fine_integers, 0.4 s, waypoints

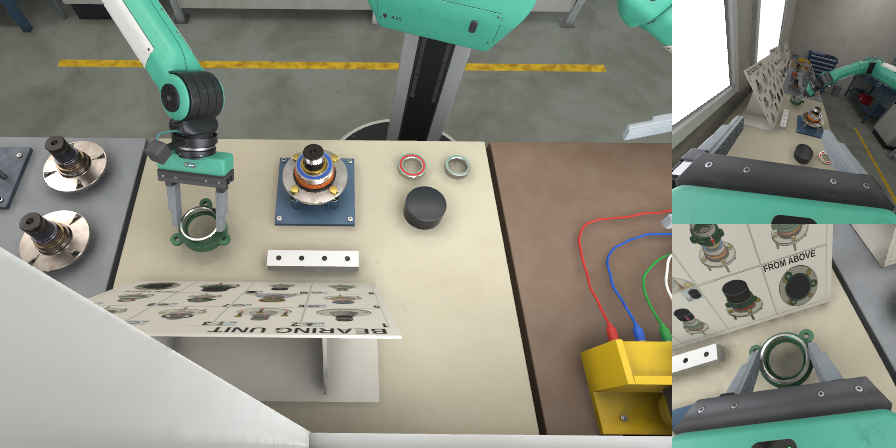R 646 -272 64, 61 13 -78, 20 -98 0, 67. L 503 319 306, 40 -89 -24, -91 -41 3, 110. Camera 891 64 717, -43 -15 -89, -34 94 0
64647,-27175,6377,-28879,-2943,-10049,6699,50259,31873,30612,17379,-10893,13263,11000

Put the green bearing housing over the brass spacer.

55798,-17479,16850,-29952,1858,-10465,5575,50178,31970,30607,17372,-10900,13279,11000
